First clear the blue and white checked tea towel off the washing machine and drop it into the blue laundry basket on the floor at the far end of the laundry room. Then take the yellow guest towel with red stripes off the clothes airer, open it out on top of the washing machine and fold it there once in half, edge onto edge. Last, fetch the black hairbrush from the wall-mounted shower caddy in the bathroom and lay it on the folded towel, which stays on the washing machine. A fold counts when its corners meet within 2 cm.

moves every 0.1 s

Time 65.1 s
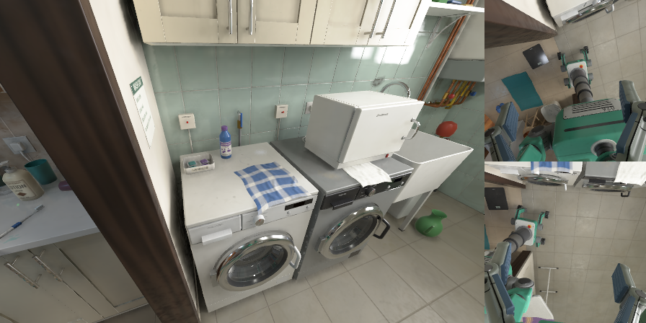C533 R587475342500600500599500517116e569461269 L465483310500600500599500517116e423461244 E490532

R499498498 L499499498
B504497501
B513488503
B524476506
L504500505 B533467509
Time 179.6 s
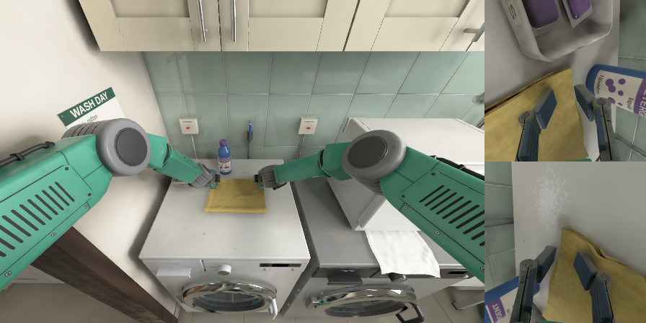C540 R521653397489576564499565424028e565555311 L468653398513576563502436577028e441546312 E500539

hold
hold
R503495506499500500500 L499494505500500499500
R503489513 L498488512
R501478509 L499478509
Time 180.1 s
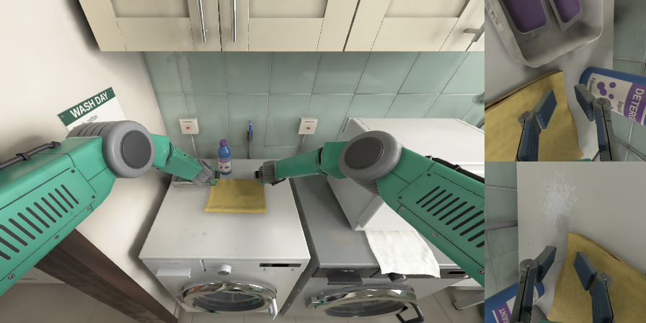C540 R522650401489576564499564423028e564555310 L468650402514576563501436577028e443546311 E500539

R500471499 L500471500501499500500
R501467489 L498467490501499500500
R501470478 L497470479
R501475464 L497476465
R500481452 L498481453
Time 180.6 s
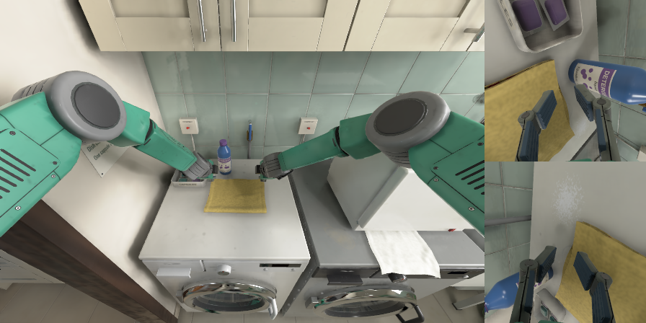C540 R522637394489576564499564423028e570538311 L467637395513576564501435576028e436529311 E500539

R499483445 L499483446
R500484444 L500484444
R502486446499499499500 L499487446499501501500e485477494
R503488449499498498516 L497489448499503502492e490480494
R506490452498496497500 L496492450498505503500
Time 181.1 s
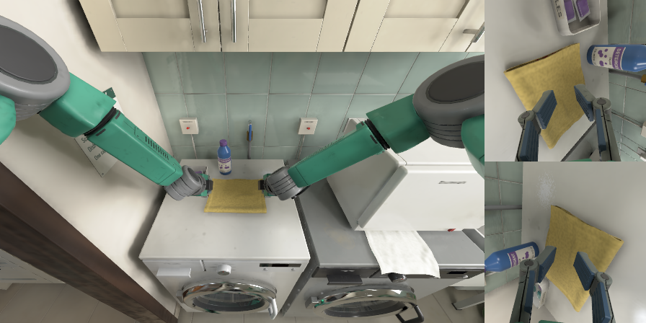C540 R522629366489576564501564423028e582526310 L467629367514576564503436576028e423514309 E500539

R508493454497494495500 L494496450498506504500
R511495457497492494500 L492500452498508506500
R513498460497490493500e510490496 L491503454497510508500
R517501463496487491500 L489506456496512509500
R519503465495486490500 L489509457496513510500
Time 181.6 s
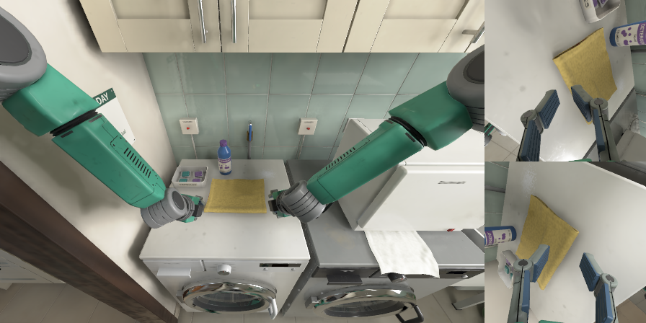C540 R529628343487581557524558422044e588518307 L462631340515581557526441577020e420509307 E500539

R520504467495486490500 L487511458496514511500
R519504468495485489500 L487510458496515511500
R520504467495485489500 L487510459496515511500
R520503467496485489500 L487510459496515511500
R520503467495485490500 L487511458496515511500
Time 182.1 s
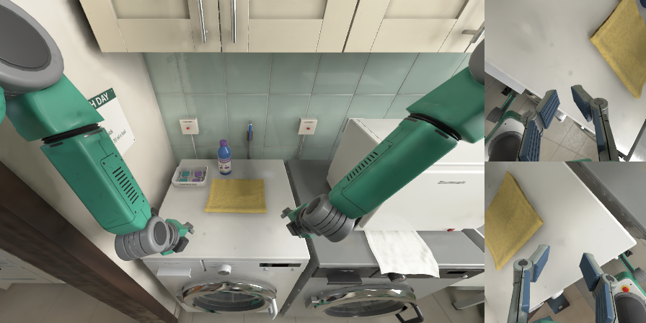C540 R539630326489588547555544429044e588510305 L455637319512587547557455569020e426508307 E500539

R520503468495485490500 L487511458496515511500
R520504468495485489500 L487511459496515511500e525508502
R519504467495485489500 L486511459496514511500
R520503468495485489500 L487513461496514510500
R520504468496485489500 L488517463497513510500
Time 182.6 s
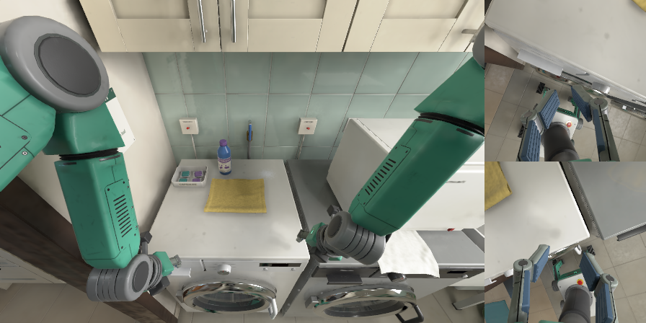C540 R550632309495593536579526445044e584505303 L447643298507592539580472552020e437514309 E500539

R519509469496485490500 L488522466497513509500
R518514471495484491500 L488526469498512508500e512541507
R518521475495484492500 L488530473499511507500e502546508
R517527477495484493500 L488535476499510507500e504550505
R516533479494483494500 L490539479499510506500
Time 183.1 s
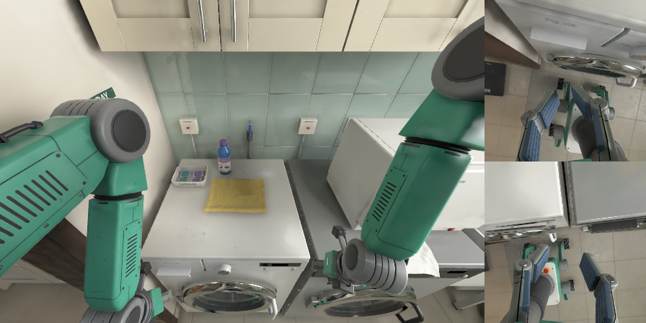C540 R559643296499596527595509470044e580511307 L441660284502594535593485535020e444537312 E500539

R517538480494483495500 L490543482499509505500e490555500
R516540482495483495500 L491548484500508504500e486556498
R514538484495484495500 L490551487501507503500e495556492
R511530487496488496500 L491551487501507503500
R508521489497491498500 L491551487500507503500
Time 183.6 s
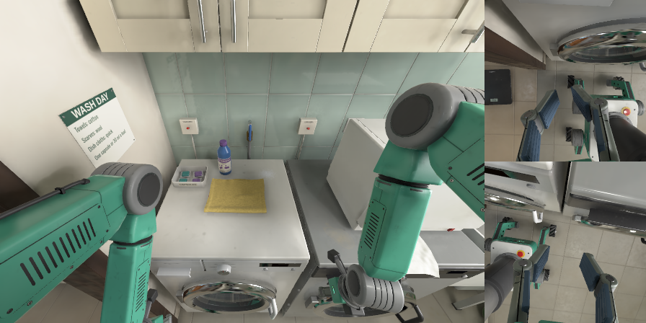C540 R567663288500598518600500496044e577532312 L436687276500593536598492521020e442567309 E500539

R504510494 L491552488500508503500
L490552488501508503500
L491551488501507503500
L491551488500507503500
L491550488500507503500
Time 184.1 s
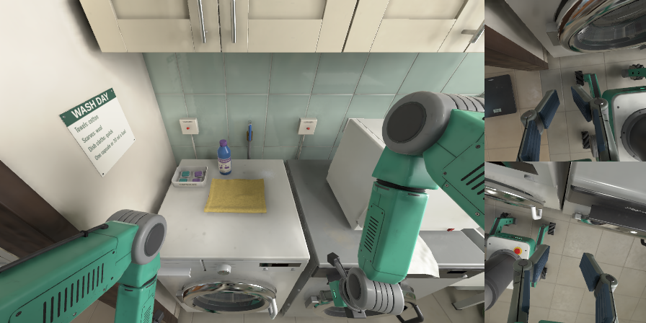C540 R567665287500598518600500499044e577535312 L432716271500593537600497507020e441593297 E500539

L492547489501507502500
L493537491501505502500
L495525493500504502500
L497512496
hold
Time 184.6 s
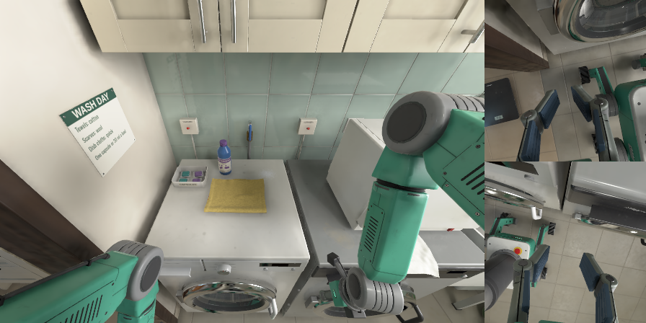C540 R567665287500598518600500499044e577535312 L429731267501593537600500499020e439607286 E500539

hold
hold
hold
hold
R499499500 L501499501
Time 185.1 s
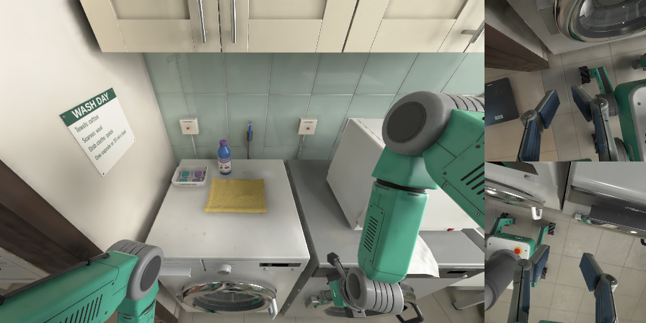C540 R567665287500598518600500499044e577535312 L429731268501593537600500499020e439607287 E500539

L501499502
R499499500
hold
hold
hold
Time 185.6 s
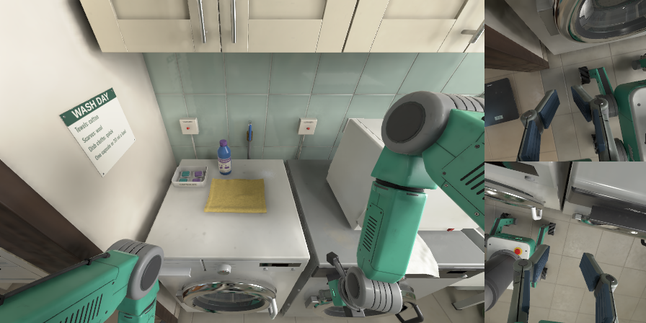C540 R567665287500598518600500499044e577535312 L429731268501593537600500499020e439606287 E500539

B497501505
B490503516
B482506530
B473508543
R497497498500500499500 B466510555
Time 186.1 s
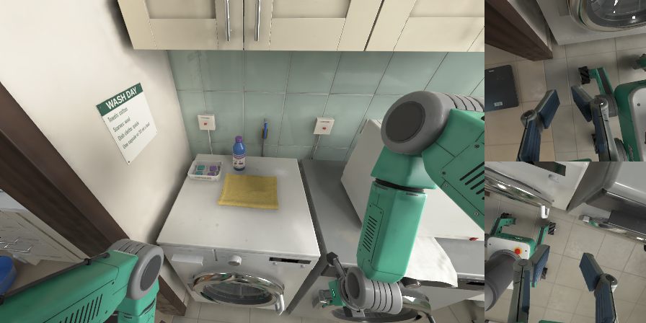C540 R566665287500598517600500499044e578535312 L428731268500593537600500499020e440606289 E500539

B460511564
B456511570
B453511575
B452511577
B453512575
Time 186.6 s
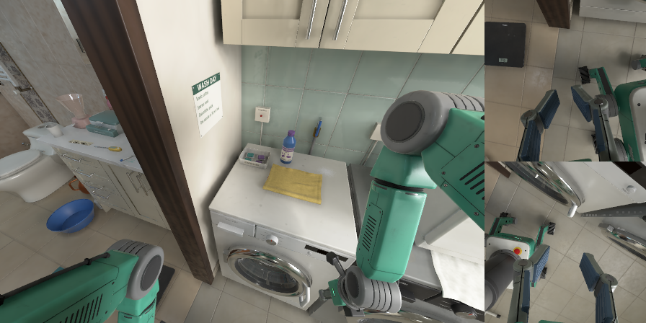C540 R567665288501598517600500499044e577535312 L430731268501593537600500499020e440606287 E500539

B456511571
B461510563
B466509555
B473508544
B481506531
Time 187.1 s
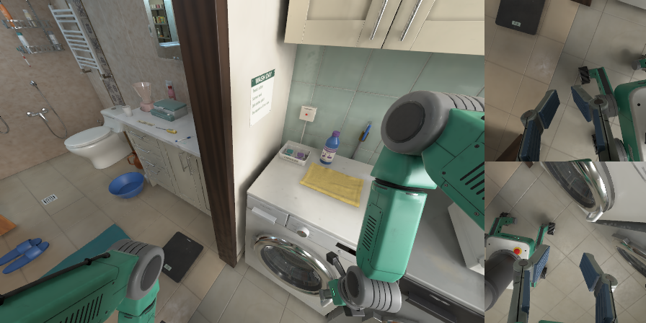C540 R568665288501598517600499499044e579535313 L430731269501593537600499499020e441606289 E500539

B490503517
R502500500 B497501508
B502502509
B504504517
B505507528
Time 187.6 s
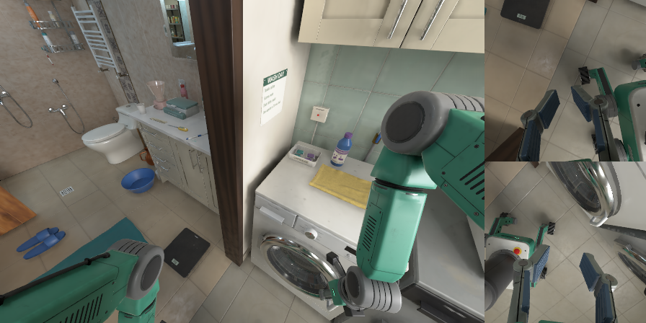C540 R567665288500598517600500499044e576535312 L429731268500593537600500499020e438606287 E500539

B506509538
B507512547
B508513555
B509515562
B510515569
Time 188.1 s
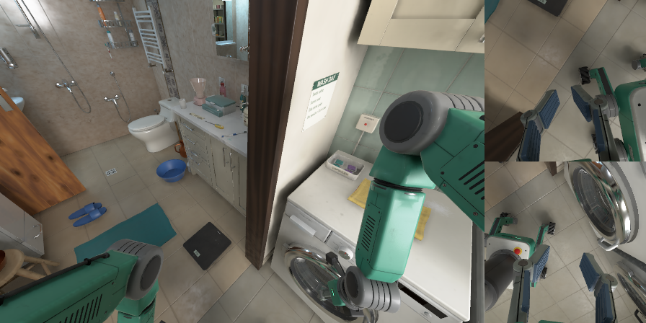C540 R566665288500598517600500499044e578535310 L429731268500593537600500499020e441606288 E500539

B510517574
B510518578
L500499499 B511519581
B511519582
B511519582
